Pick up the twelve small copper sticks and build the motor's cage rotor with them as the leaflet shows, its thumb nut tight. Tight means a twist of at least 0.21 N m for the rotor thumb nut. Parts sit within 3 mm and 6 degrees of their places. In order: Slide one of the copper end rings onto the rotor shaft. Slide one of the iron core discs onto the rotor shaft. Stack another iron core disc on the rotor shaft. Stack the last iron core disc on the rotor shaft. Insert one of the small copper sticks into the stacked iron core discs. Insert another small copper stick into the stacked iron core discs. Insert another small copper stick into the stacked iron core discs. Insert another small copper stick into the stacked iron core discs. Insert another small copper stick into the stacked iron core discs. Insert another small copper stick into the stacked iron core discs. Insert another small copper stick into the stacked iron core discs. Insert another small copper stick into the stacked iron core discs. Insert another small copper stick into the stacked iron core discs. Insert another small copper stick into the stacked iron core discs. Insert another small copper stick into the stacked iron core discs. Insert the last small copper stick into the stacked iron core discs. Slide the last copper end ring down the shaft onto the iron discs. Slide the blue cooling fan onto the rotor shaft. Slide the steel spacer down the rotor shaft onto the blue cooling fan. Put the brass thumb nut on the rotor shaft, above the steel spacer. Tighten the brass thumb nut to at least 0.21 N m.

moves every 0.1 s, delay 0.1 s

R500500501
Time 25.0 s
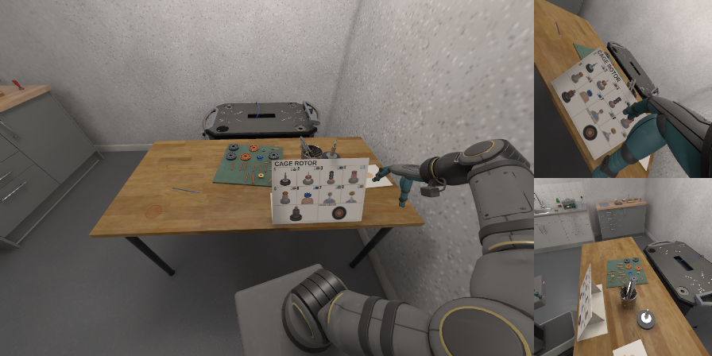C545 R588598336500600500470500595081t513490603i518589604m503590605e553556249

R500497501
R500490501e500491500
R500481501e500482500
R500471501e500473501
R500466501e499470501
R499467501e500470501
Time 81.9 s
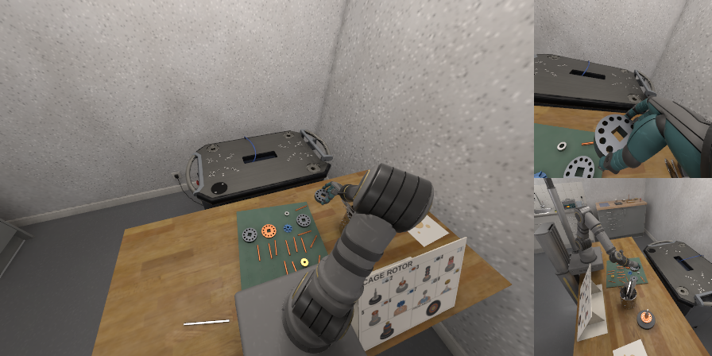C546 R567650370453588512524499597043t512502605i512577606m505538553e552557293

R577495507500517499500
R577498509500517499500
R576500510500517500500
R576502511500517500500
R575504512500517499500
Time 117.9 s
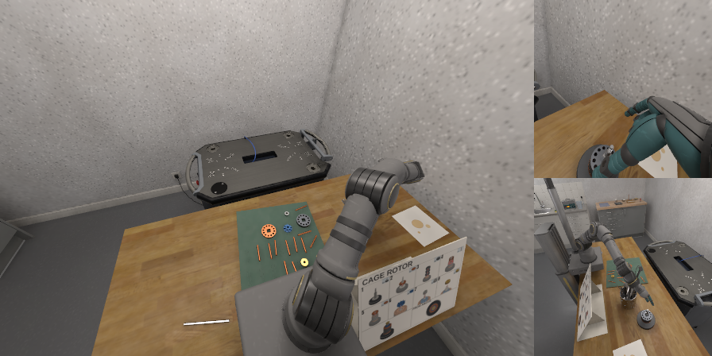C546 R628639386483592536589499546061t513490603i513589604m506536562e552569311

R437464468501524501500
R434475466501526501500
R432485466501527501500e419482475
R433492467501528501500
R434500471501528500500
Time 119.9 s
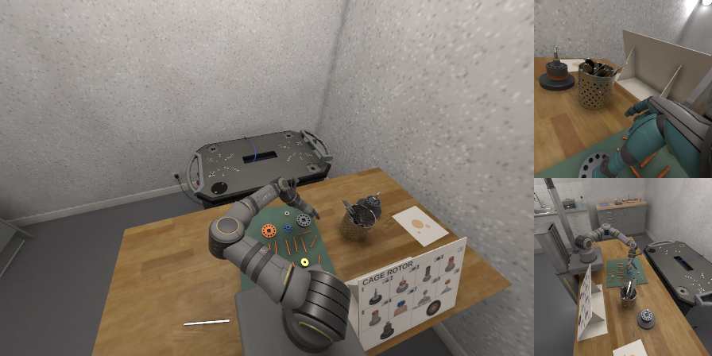C546 R547678366538588529563499422061t513490603i513589604m506536562e477616306

R483530502e507523507
hold
R497506501500502501500
hold
hold
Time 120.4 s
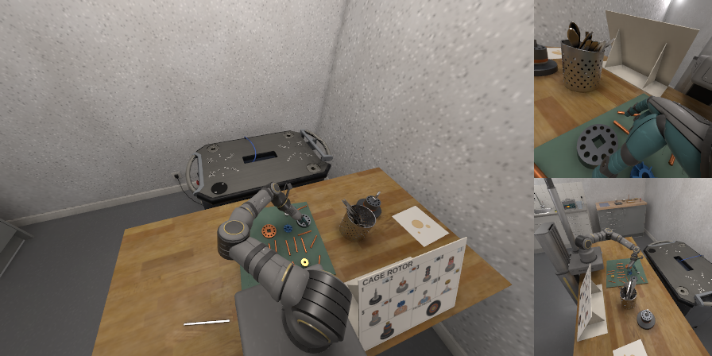C546 R542687366541588525554498416061t513490603i513589604m506536562e478622308

hold
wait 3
R502500501
hold
hold
hold
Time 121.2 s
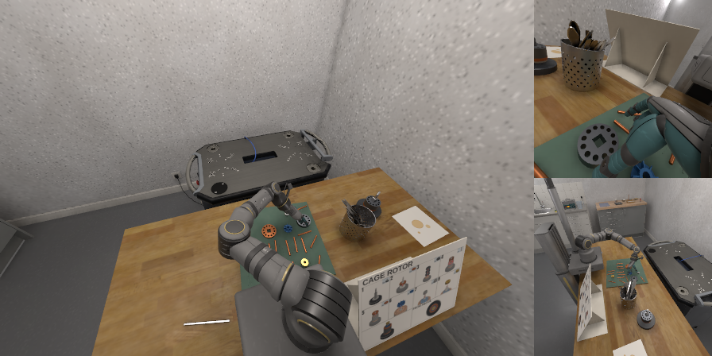C546 R542688366541588525554499416061t513490603i513589604m506536562e479622308

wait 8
R507506504
R513513508
R517522510
R515527509500501500500
R510526506
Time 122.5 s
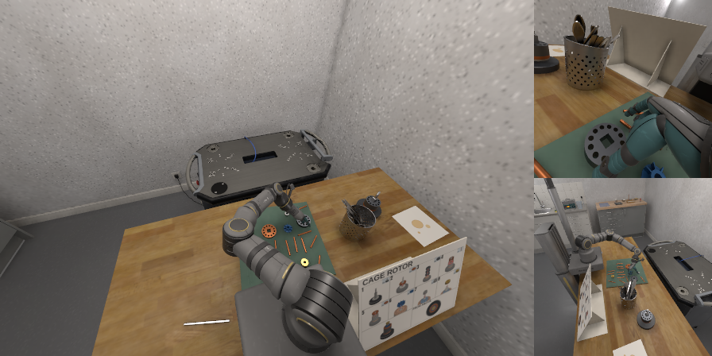C546 R546693369541588524553499415061t513490603i513589604m506536562e482625311

R506523503
R503515501
hold
hold
R500501500
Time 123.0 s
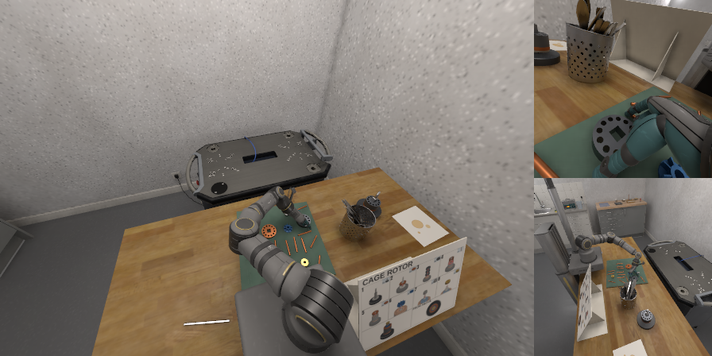C546 R547699369541588524553499415061t513490603i513589604m506536562e484628313

hold
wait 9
Rt500509501i500490501
hold
Rt500508501i500491501
Rt500506500i500493500
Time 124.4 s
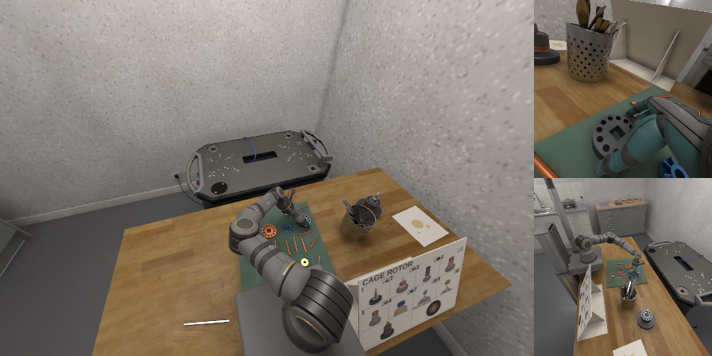C546 R547699369541588524553499415047t513498604i513579605m506536562e484628313

Rt500505500i500493500
Rt500506501i500493501
Rt500518501i501481501m500500498
Rt501531498i502469497m500500497
Rt502535496i503465495
Rm500500497
Rt501534496i503465494m500500497
hold
Rm500500497
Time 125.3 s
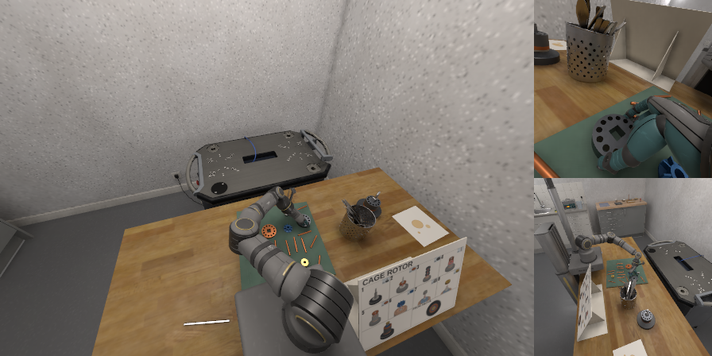C546 R547699369541588524553499415043t513501605i513576605m506537557e485628313

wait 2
R501496500m500500498
R501492501
R500483501
R500474500t503534496m500501499
R502459500500499500500
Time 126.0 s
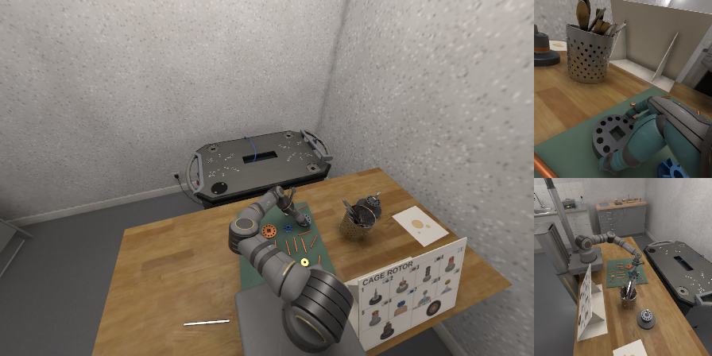C546 R547696369541588524553499415043t512501605i513576605m506537554e484626313

R504446500500498500500
R508434501500496500500e489469492
R510427501500495500500
R512424501500494499500
R513423501500494499500
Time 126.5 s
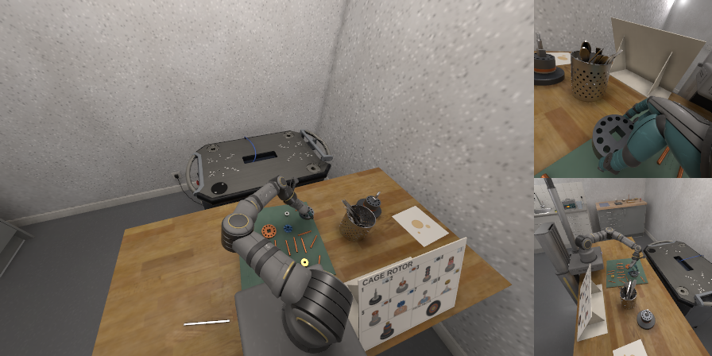C546 R549675370540588526556499417043t512501605i513576605m506538553e480614310

R517423501500492499500
R522424501500490500500t505534496m500500499
R531430502500485500500
R540439503500481500500e506468497
R548453504500477499500e509470499
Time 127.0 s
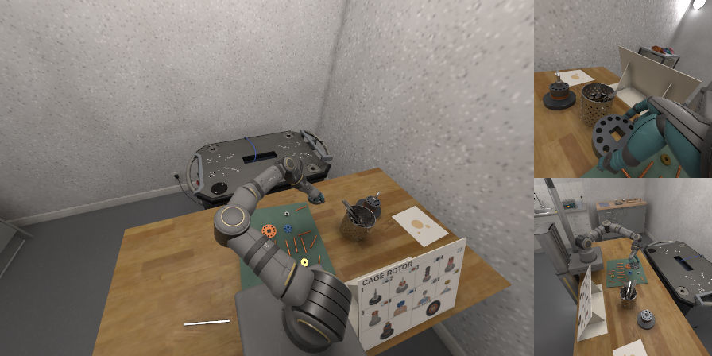C546 R557648371536588531567499425043t513501605i513576605m506538553e480600308

R552464505500475499500
R554473505500474499500
R555478506500473499500
R555482506500473499500
R556485506501473499500
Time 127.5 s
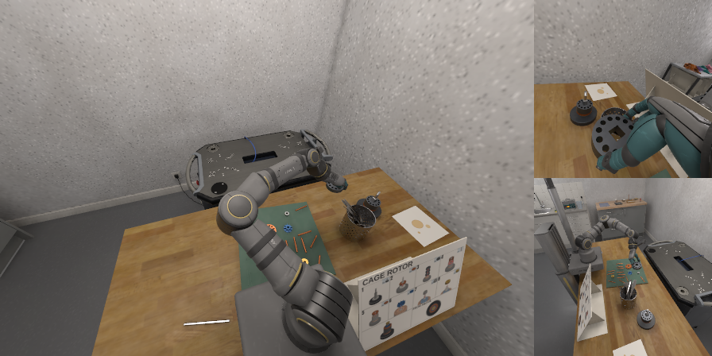C546 R576635373524588541587499451043t514501605i513576605m506538552e487587309

R556488506501473499500
R556490506501473500500
R555493506500473500500
R555495507501473500500
R555497507501473500500
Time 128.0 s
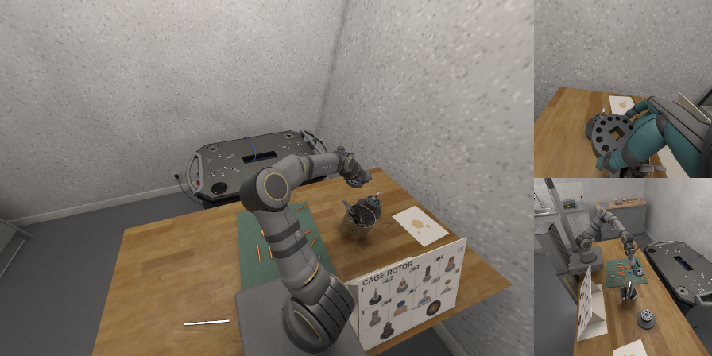C546 R596632375508589546599500484043t514501605i513576605m506538552e509568310

R555498508502473499500
R554498508502473499500
R554498508502473499500
R554498508502473499500e581503483
R554500509502473499500
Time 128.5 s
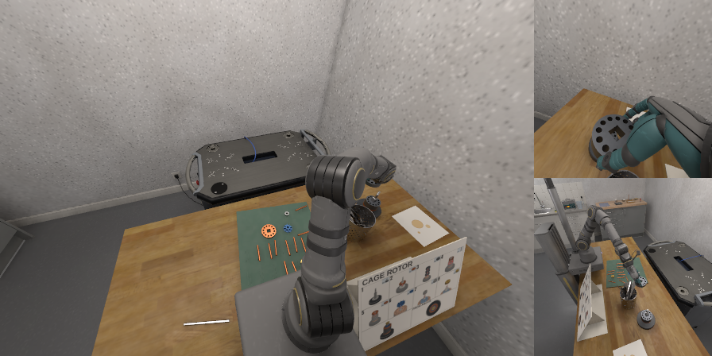C546 R615634378491589545598500519043t514501605i513576605m506538552e542560304

R555505509503473500500
R555512509503473501500
R554524509503473501500t501534496
R551537508503474501500
R544550507502478500500
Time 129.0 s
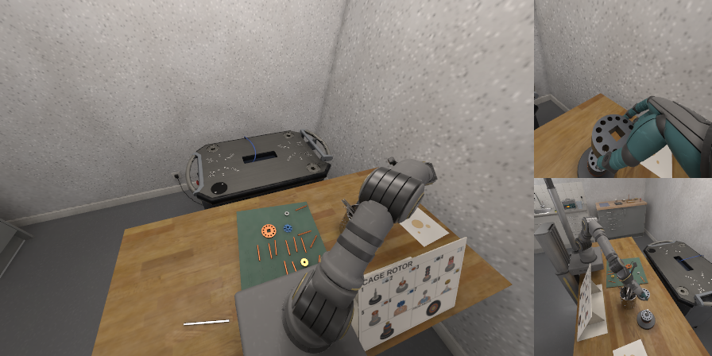C546 R635638381476589540586500552043t514501605i513576605m506538552e568574304

R536557505502482501500
R525553504502487500500
R517545503502491501500
R509529502
R504516501
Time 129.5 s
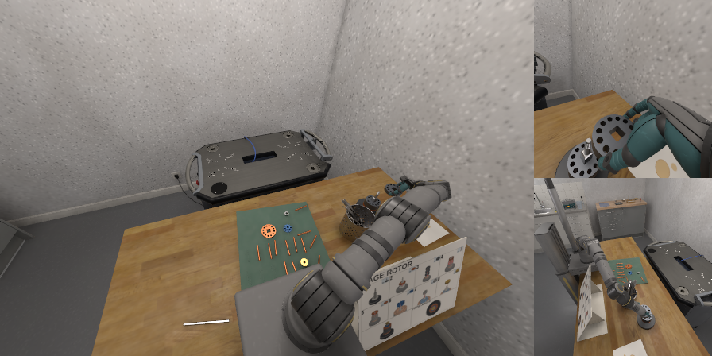C546 R647657382468588535573499568043t513501605i513576605m506538552e582598305

R501506501501499500500
hold
hold
hold
R492498505
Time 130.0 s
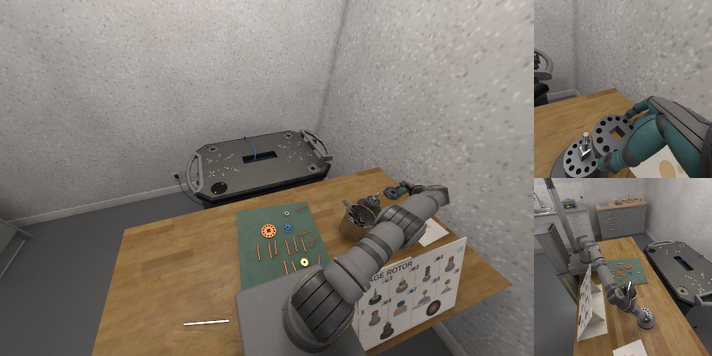C546 R648660383467588535572499569043t513501605i513576605m506538552e582601305

R485499510501501501500
R479499514
R476500516501502501500t504534496
R477504515
R481510512500501501500
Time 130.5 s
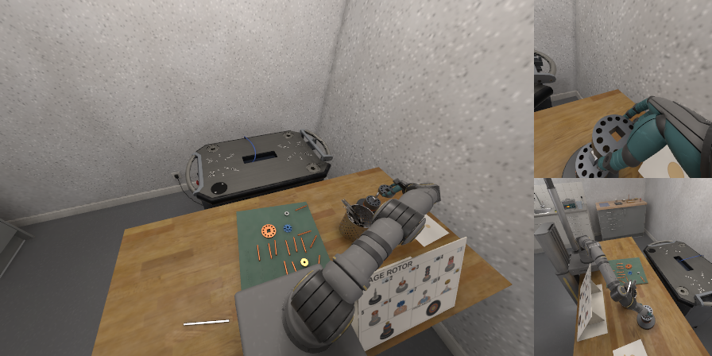C546 R642661387467587537573499568043t513501605i513576605m506538552e580596307

R487519508
R492527505
R496530502
R499527500
R500519499
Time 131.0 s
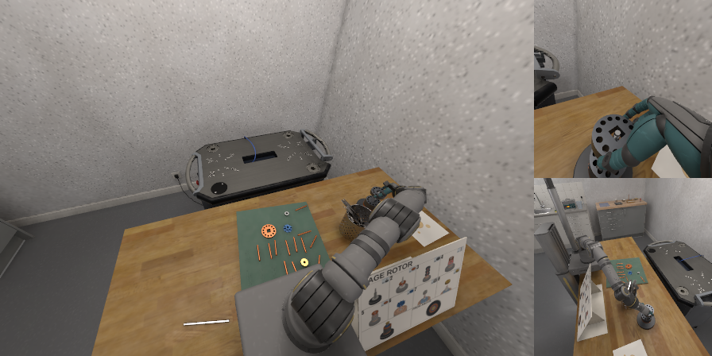C546 R638670389467587536573500568043t514501605i513576605m506538552e580600308

hold
hold
R499500500
hold
hold
hold
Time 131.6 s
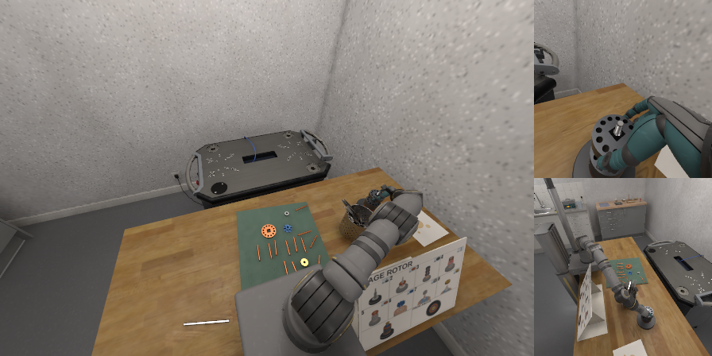C546 R638673389467587537573500568043t514501605i513576605m506538552e580602308

hold
R498498500
hold
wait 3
R500503499500499499500
R501506499
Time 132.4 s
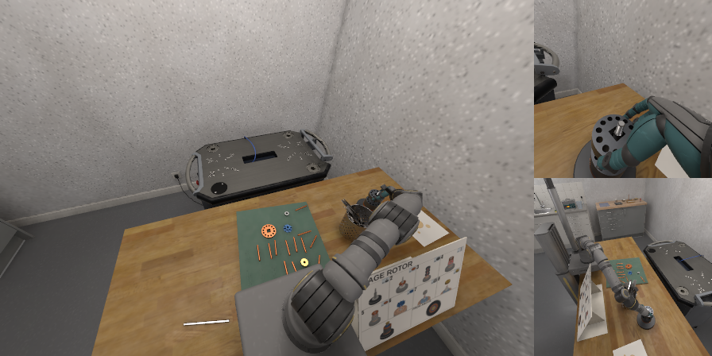C546 R638673389467587537573499568043t514501605i513576605m506538552e580601308

R501509499
R501508499500499499500
hold
hold
hold
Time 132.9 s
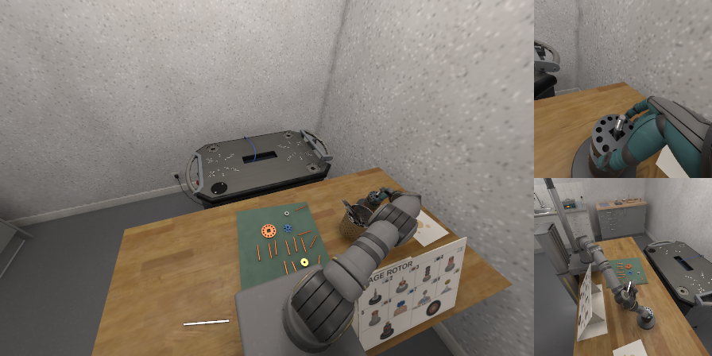C546 R638676389467587536572499569043t514501605i513576605m506538552e581604308

hold
R499505500499500499500t501534496
R499511500
R499514500
R499513500499500499500
hold
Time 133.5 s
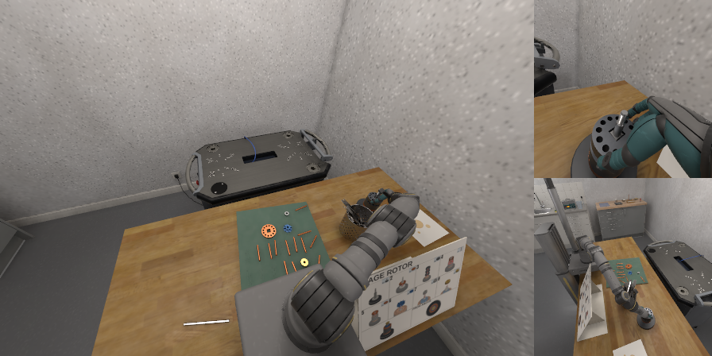C546 R638679389468588535572499569043t514501605i513576605m506538552e581606308

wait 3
R499500499t501526498i501473497
Rt500509500i500491500
Rt500499500i500501500
Rt500498500
R500500500t500498500i501501500
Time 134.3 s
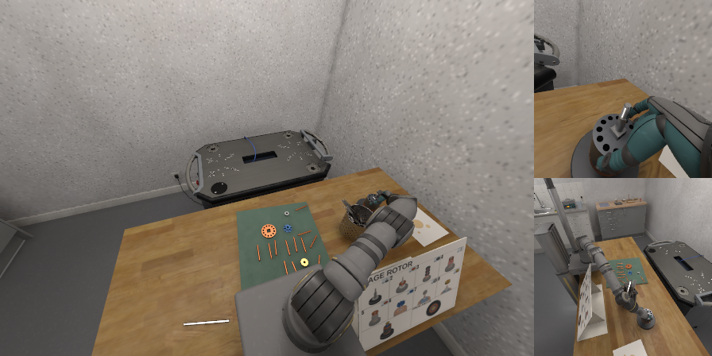C546 R638681389468588535572499569047t514499605i513579605m506538552e581607309

Rt500498500i500501500
Rt500495500i500506500m500500502
Rt500492499i500509499m500499505
Rt499493499i500508499m500498506
Rm500499506
Rt499498499m500500505
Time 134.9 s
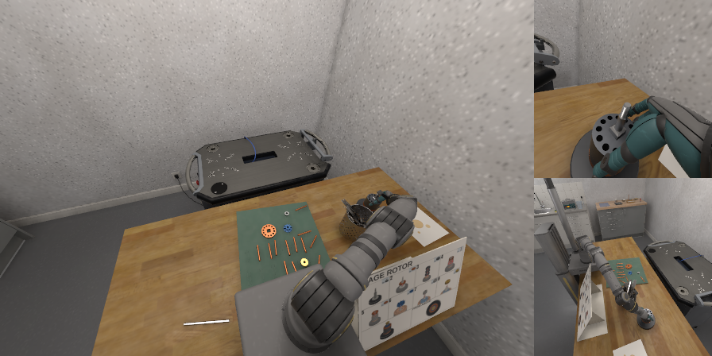C546 R638681389468588535572499569058t513491604i513588604m506536557e581607309

hold
Rm500501502
Rt500499500
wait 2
Rm500500501
hold
R500498500
R499490500
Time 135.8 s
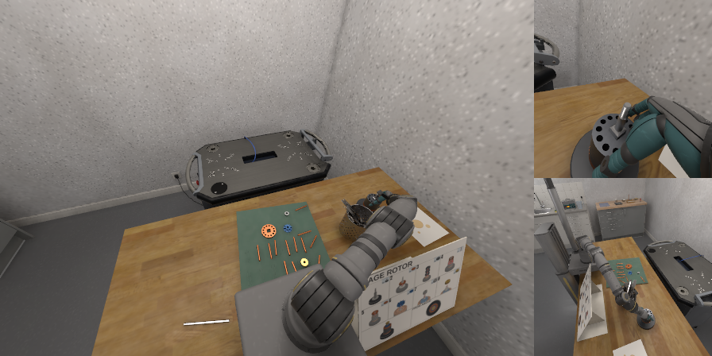C546 R638681389468588535572499569060t513489603i513588604m506537563e581607309

R499479500
R499464500
R500453500
R500450500
R499456500
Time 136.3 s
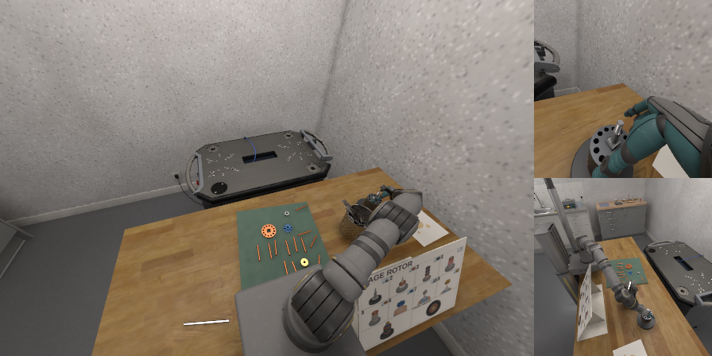C546 R639669389469588535572498569060t513489603i513588604m506537563e580598308

R499470500
hold
hold
hold
hold
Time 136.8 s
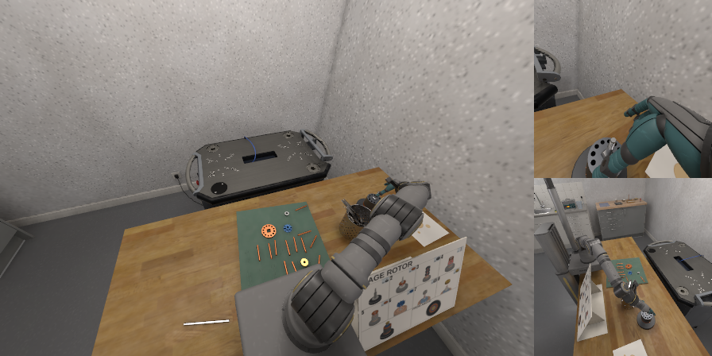C546 R639662389468588535572499569060t513489603i513588604m506537563e578594308

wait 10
R491492497500496500500t500503501i499497501
R481484492500491500500t500508501i499492499
R469476486500484499500t500510498i500488494
R459473481500479499500t500511493i500488489
R451474478500475499500t500512487i500490487
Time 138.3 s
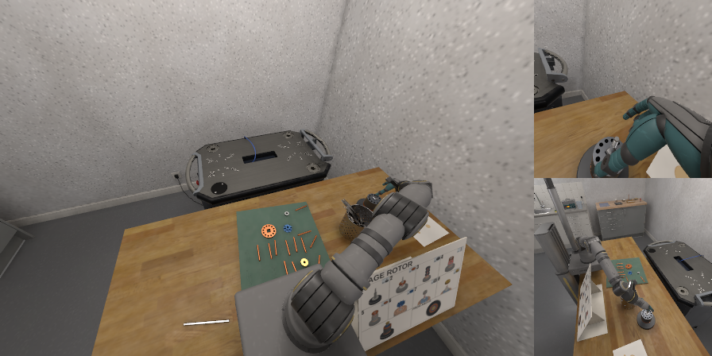C546 R633657386466588532566498576046t513498604i513576602m506537563e577586304

R447478475500473500500t500510488i500490491
R445484474500472500500t500512492i501490496
R444489474500472500500t500511496i501490499
R444492474500472500500t501510499i501489500e487477488
R444494475500472500500t501510500i500495500e487479490
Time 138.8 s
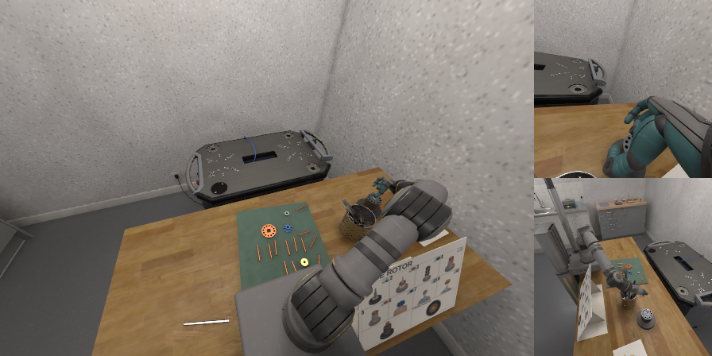C546 R614650377458589519537497593021t513515591i514560591m506537563e573574297

R444495475500471500500i500495500
R444496475500471500500t500502500i500499500
R444498476500471501500t500500498i501492497m500500498
R445500476500472501500t500499499i500499500m499500500
R445503478500472501500t500501500i500499500
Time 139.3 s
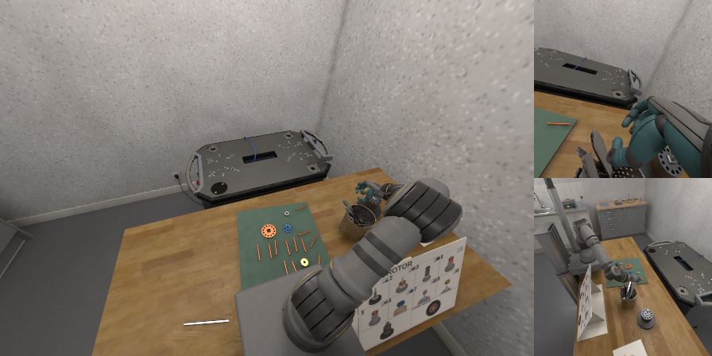C546 R593649367455589504501497600010t514522590i515552590m506537562e568567294

R446505480500472500500t501507498i501495498m500500499
R447508482500471500500t501501501i500502501m500500501
R447511483500471500500t501501501
R448514485500472500500i499504502m500500501
R449516486500472500500
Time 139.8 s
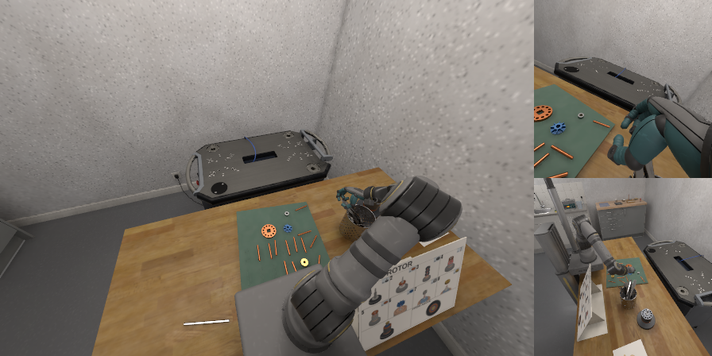C546 R573652359457589488465496594008t515525590i515554591m505537563e565565294

R449519487500472500500
R450521488500472500500
R450523490500472500500
R451526491500472500500
R451528493500472500500
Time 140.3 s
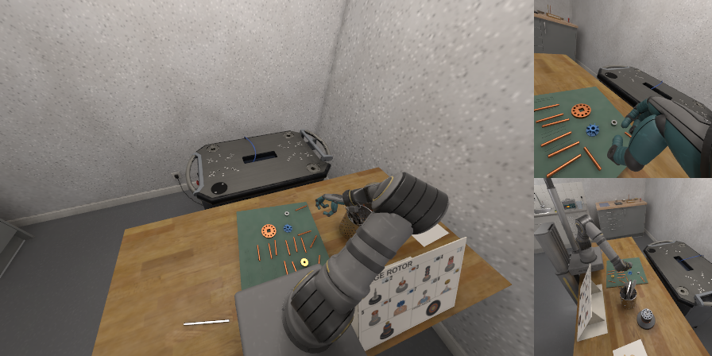C546 R554659354464589473434496575008t515525591i515554592m505537563e563567299

R452530494500473500500
R452532494501473500500
R452533495501473500500
R452534495501472500500
R453534495500472500500
